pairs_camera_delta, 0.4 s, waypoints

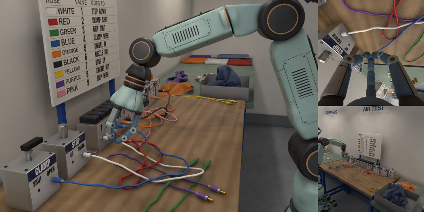R -125 89 814, -35 93 9, 48 26 -84, 4, tips 0 -10 147, 8 5 146, -9 5 146. Base. Camera 461, -1 -95 -30

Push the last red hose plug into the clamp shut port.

position x=-2 y=+5 z=-7 rotation rx=+1.5 ry=+25.0 rz=+3.4 grip=-1 thumb thumb_x=+0 thumb_y=-1 thumb_z=+0 index index_x=+0 index_y=+0 index_z=+0 middle middle_x=+0 middle_y=+0 middle_z=+0 | base forward=+0 left=+0 turn_left=+0.0
